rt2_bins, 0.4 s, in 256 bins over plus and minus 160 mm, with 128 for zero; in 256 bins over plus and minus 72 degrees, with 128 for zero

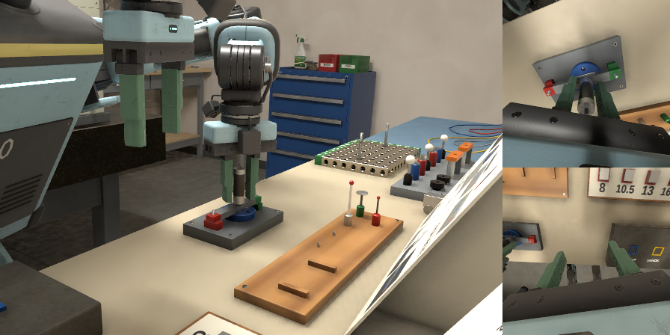R 440 -131 212, 0 0 -100, 0 -100 0, 70. L 455 124 61, 1 0 -100, 73 69 0, 32. Camera 696 -588 310, -29 92 -26, 95 31 4

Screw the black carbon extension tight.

0 128 128 128 128 128 128 93 128 128 128 128 128 128 197
